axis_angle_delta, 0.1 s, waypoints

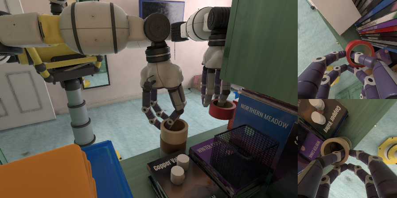R 829 104 133, 12 6 -99, -91 -40 -14, 5, tips 30 -15 234, 29 15 235, -29 10 233, -29 -9 233. L 888 336 158, 9 -10 -99, 66 -74 14, 6, tips 29 17 233, 29 -14 233, -29 -9 234, -29 10 234. Camera 1203 -301 482, -69 59 -42, 65 76 -2

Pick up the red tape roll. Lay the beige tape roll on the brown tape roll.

right position: 0.0 0.1 0.0; rotation: -0.26 -0.88 0.40 0.5; gripper: 0.5; thumb: 0.0 -0.2 0.0; index: 0.0 0.2 0.0; middle: 0.0 0.2 0.0; ring: 0.0 -0.2 0.0
left position: 0.0 -0.1 0.0; rotation: -0.24 -0.27 -0.93 0.6; gripper: 0.0; thumb: 0.0 -1.9 -0.9; index: 0.0 2.9 -1.4; middle: 0.0 3.2 -1.7; ring: 0.0 -3.2 -1.7
